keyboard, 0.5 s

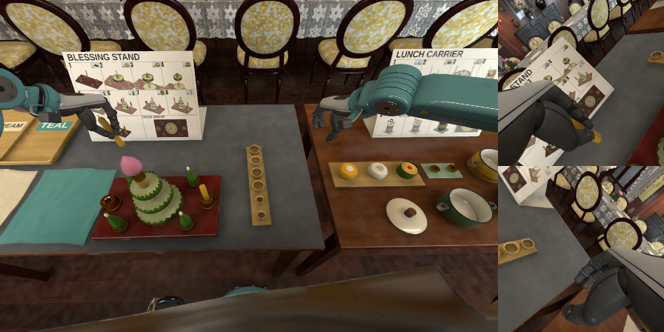R 209 427 418, 0 100 0, -36 0 93, 40, tips 15 19 124, 21 74 126, 4 74 125. L -355 397 388, 13 99 -3, -29 0 -96, 3, tips 15 -35 124, 21 -48 124, 3 -58 126. Base. Head -8 55. Camera 610, 0 82 57, 100 0 0

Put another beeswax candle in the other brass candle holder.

L> a46 f17 s82 q9 x3 thumb -2 3 2 index 0 -2 2
